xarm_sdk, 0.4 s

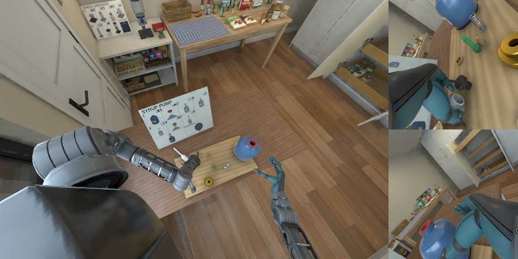R 570 -52 983, 6 96 -27, 100 -6 0, 96, tips 15 -12 123, 21 106 124, 4 106 125, -13 107 122. L 275 196 866, -8 33 -94, -98 -21 1, 30, tips 15 -16 125, 15 -79 125, 6 -43 74, -10 -40 66. Base. Camera 196 51 1669, 25 36 -90, 82 -58 0
right.set_servo_cartesian([569.5, -52.2, 983.5, -179.6, -74.0, 86.0])
right.set_gripper_position(850)
right.move_thumb(15.0, -12.0, 123.1)
right.move_index(21.1, 105.7, 124.2)
right.move_middle(4.0, 106.2, 125.3)
right.move_ring(-12.5, 106.7, 121.6)
left.set_servo_cartesian([275.5, 195.9, 866.2, 179.6, 19.6, -78.1])
left.set_gripper_position(266)
left.move_thumb(15.1, -16.0, 124.6)
left.move_index(15.3, -78.7, 125.5)
left.move_middle(6.2, -43.4, 74.3)
left.move_ring(-10.0, -40.2, 65.8)
base.move(0.0, 0.0, 0.0)

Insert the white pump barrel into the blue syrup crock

right.set_servo_cartesian([569.6, -52.5, 983.5, -179.6, -74.1, 86.0])
right.move_thumb(14.9, -11.9, 123.1)
right.move_index(21.1, 105.6, 124.3)
left.set_servo_cartesian([275.5, 195.9, 860.2, 179.6, 19.5, -78.1])
left.set_gripper_position(181)
left.move_thumb(15.0, -19.2, 124.6)
left.move_index(15.3, -74.1, 125.5)
left.move_middle(6.2, -43.4, 74.7)
left.move_ring(-10.0, -40.2, 66.8)
